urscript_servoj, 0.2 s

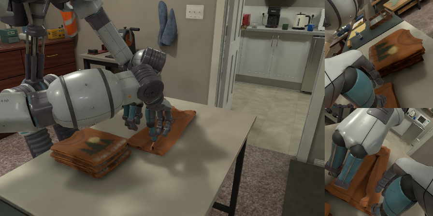R joints 42 44 -45 109 73 -68 -40, 553 -116 75, 0 -1 -100, 14 99 0, 28, tips 22 34 153, 30 82 155, 6 83 155. L joints 36 23 -46 116 57 -81 -34, 446 -78 83, -1 -2 -100, 4 100 -2, 27, tips 22 -35 152, 29 -81 154, 6 -84 154. Torso joints 540. Base. Camera 828 -878 515, -30 87 -39, 94 33 1
servoj([0.7381, 0.7645, -0.7825, 1.8946, 1.2826, -1.1804, -0.6953]) # right
rq_move(195) # right
set_thumb([0.022, 0.034, 0.153]) # right
set_index([0.030, 0.082, 0.155]) # right
set_middle([0.006, 0.083, 0.155]) # right
servoj([0.6210, 0.4048, -0.8029, 2.0261, 0.9897, -1.4128, -0.5900]) # left
rq_move(197) # left
set_thumb([0.022, -0.035, 0.152]) # left
set_index([0.029, -0.081, 0.154]) # left
set_middle([0.006, -0.084, 0.154]) # left
set_torso([0.540])
set_base([0.000, 0.000, 0.0000])

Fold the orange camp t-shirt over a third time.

servoj([0.7376, 0.7642, -0.7824, 1.8931, 1.2830, -1.1791, -0.6970]) # right
servoj([0.6336, 0.3807, -0.8160, 1.9889, 1.0163, -1.4172, -0.6631]) # left
rq_move(196) # left
set_thumb([0.022, -0.032, 0.153]) # left
set_index([0.029, -0.082, 0.154]) # left
set_middle([0.006, -0.085, 0.154]) # left
